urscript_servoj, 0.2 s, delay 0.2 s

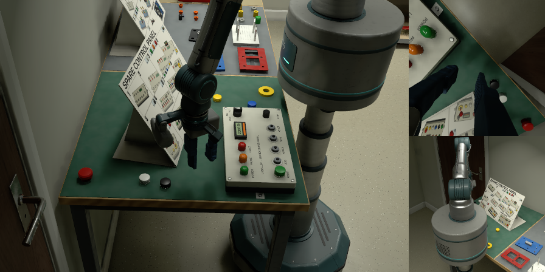R joints -39 65 89 1 26 105, 487 365 91, -1 0 -100, 92 40 -1, 39. Torso joints 463. Base. Camera 584 1236 911, -11 -76 -64, -99 10 4
servoj([-0.6727, 1.1371, 1.5546, 0.0091, 0.4572, 1.8246])
rq_move(144)
set_torso([0.463])
set_base([0.000, 0.000, 0.0000])

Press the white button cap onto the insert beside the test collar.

servoj([-0.5651, 1.2916, 1.2030, -0.0016, 0.6456, 1.7267])
set_base([0.000, 0.000, -0.0002])
